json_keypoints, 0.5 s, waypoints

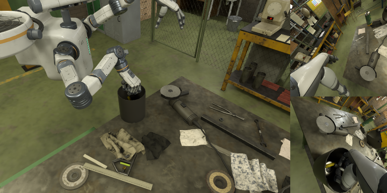R 358 -214 138, -23 -8 -97, 94 -26 -20, 1, tips 17 35 106, 19 57 107, 7 45 63, -10 43 56, -22 42 51. L 543 -42 418, 0 0 -100, -100 0 0, 96, tips 15 12 123, 21 -106 124, 4 -106 125, -13 -107 122, -28 -104 102. Camera 460 -952 761, -3 76 -65, 100 3 0
{"right": {"points": [385.1, -204.4, 254.2, 348.0, -210.9, 139.7, 368.1, -216.5, 135.5], "thumb": [17.5, 34.7, 105.7], "index": [19.2, 56.7, 107.5], "middle": [6.7, 45.2, 62.5], "ring": [-10.0, 43.0, 55.8], "little": [-21.9, 42.1, 50.9]}, "left": {"points": [542.8, -41.7, 538.0, 484.8, -41.8, 418.0, 600.8, -41.8, 417.9], "thumb": [15.0, 12.0, 123.1], "index": [21.1, -105.6, 124.2], "middle": [4.0, -106.2, 125.3], "ring": [-12.5, -106.9, 121.5], "little": [-28.1, -104.4, 102.2]}}

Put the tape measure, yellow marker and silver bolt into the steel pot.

{"right": {"points": [385.1, -204.4, 200.8, 348.6, -211.0, 86.3, 367.8, -216.3, 82.2], "thumb": [18.3, 39.2, 103.4], "index": [19.5, 52.1, 105.0], "middle": [6.7, 44.9, 62.8], "ring": [-10.3, 42.4, 56.0], "little": [-21.4, 41.7, 51.2]}, "left": {"points": [542.7, -41.7, 538.0, 484.7, -41.7, 418.0, 600.7, -41.7, 418.0]}}
